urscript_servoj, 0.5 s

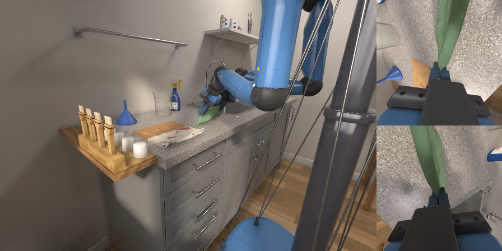R joints -20 -13 117 -10 -76 -71, 447 -119 980, 50 1 -87, 87 1 50, 7. L joints -32 -8 114 -16 -81 -58, 444 58 984, 49 1 -87, -87 -1 -49, 7. Torso joints 829. Base. Camera -114 772 1199, 64 -70 -31, -73 -68 1
servoj([-0.3518, -0.2245, 2.0445, -0.1685, -1.3220, -1.2356]) # right
rq_move(237) # right
servoj([-0.5587, -0.1458, 1.9897, -0.2731, -1.4077, -1.0126]) # left
rq_move(237) # left
set_torso([0.829])
set_base([0.000, 0.000, 0.0000])

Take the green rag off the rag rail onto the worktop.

servoj([-0.4096, -0.3383, 2.0469, -0.2275, -1.1746, -1.1482]) # right
rq_move(242) # right
servoj([-0.6437, -0.2527, 1.9961, -0.3539, -1.2865, -0.8909]) # left
rq_move(240) # left
set_base([0.000, 0.000, 0.0002])
